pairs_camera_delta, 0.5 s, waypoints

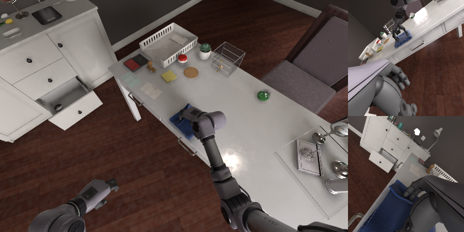R 70 36 831, -7 40 91, -68 -69 25, 75, tips 15 0 124, 24 89 125, 5 89 125, -11 40 66, -27 37 59. L -258 315 622, 0 47 88, -54 74 -39, 40, tips 15 -19 124, 23 -74 125, 5 -74 126, -11 -40 66, -27 -38 59. Base. Head -20 62. Camera 1544, 0 -47 -88

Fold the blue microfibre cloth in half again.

R: position x=-4 y=-4 z=+2 rotation rx=-0.5 ry=+0.4 rz=-0.2 grip=+13 thumb thumb_x=+0 thumb_y=-8 thumb_z=+0 index index_x=+0 index_y=+8 index_z=+0 middle middle_x=+0 middle_y=+8 middle_z=+0 ring ring_x=+0 ring_y=+0 ring_z=-1 little little_x=+0 little_y=+0 little_z=+0 | L: position x=+0 y=+0 z=+0 grip=+1 thumb thumb_x=+0 thumb_y=+0 thumb_z=+0 index index_x=+0 index_y=-1 index_z=+0 middle middle_x=+0 middle_y=-1 middle_z=+0 ring ring_x=+0 ring_y=+0 ring_z=-1 little little_x=+1 little_y=+1 little_z=+0 | base forward=+0 left=+0 turn_left=+0.0 | head pan=-0.1 tilt=-0.1
